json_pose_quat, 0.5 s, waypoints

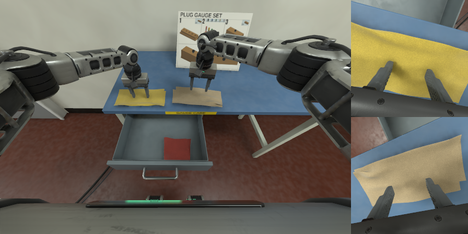R 572 -118 928, -1 0 -100, 16 99 0, 63. L 570 184 880, 0 0 -100, 1 100 0, 64. Base. Head 0 54. Camera 113 0 1319, 58 0 -81, 0 -100 0
{"right": {"position": [0.572, -0.118, 0.928], "rotation": [0.006, -0.082, -0.997, 0.002], "gripper": 0.063}, "left": {"position": [0.570, 0.184, 0.880], "rotation": [0.001, -0.004, -1.000, -0.002], "gripper": 0.064}, "base": [0.000, 0.000, 0.000], "head": [-0.002, 0.949]}

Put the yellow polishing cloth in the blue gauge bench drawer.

{"right": {"position": [0.575, -0.121, 0.926], "rotation": [0.006, -0.056, -0.998, 0.002], "gripper": 0.068}, "head": [-0.005, 0.948]}
